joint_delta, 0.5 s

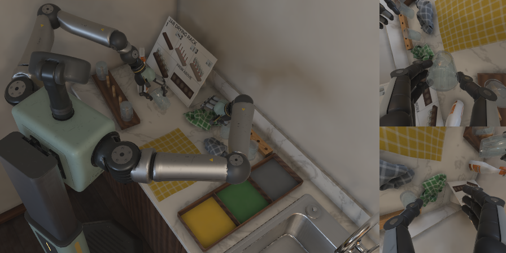R joints 101 64 -99 95 -55 27 46, 609 -260 1120, 24 60 -76, 0 78 62, 80, tips 0 -50 145, 23 47 147, 0 48 147, -23 48 147. L joints 113 32 -105 114 -51 6 135, 533 -7 1137, 23 -45 -87, -70 54 -46, 53, tips 0 35 144, 23 -28 146, 0 -35 146, -23 -26 146. Torso joints 814. Base. Camera -400 -730 2320, 56 32 -76, 57 -82 8

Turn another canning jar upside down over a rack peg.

R546402463439393411495500t500500500i500500500m500500500r500500500 L564437465468353574537485t500487497i500509498m500506499r500506499 T502 B500500500
